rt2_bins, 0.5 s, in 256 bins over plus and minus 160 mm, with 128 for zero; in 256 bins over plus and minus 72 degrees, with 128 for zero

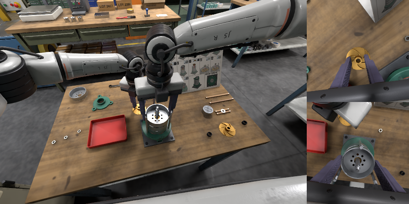R 389 -54 134, 0 0 -100, 9 -100 0, 90. L 521 20 21, 0 1 -100, -42 -91 -1, 36. Base. Head -7 50. Camera 146 -9 503, 63 -8 -77, -12 -99 0

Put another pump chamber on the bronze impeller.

0 128 129 125 128 128 128 82 128 128 128 128 128 128 183 128 128 128 128 128
